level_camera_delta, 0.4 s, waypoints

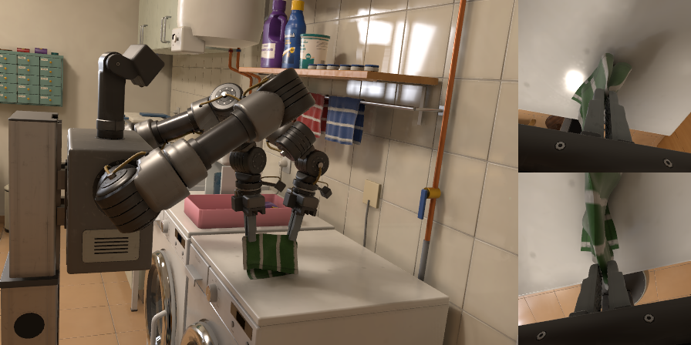R 12 412 1297, 11 99 4, 37 0 -93, 9. L 125 411 1332, -16 98 -6, 37 0 -93, 4. Base. Camera 1375, 2 18 98, 100 -8 0

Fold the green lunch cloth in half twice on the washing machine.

R510490481500501500496 L511490481499500500502 B500500499
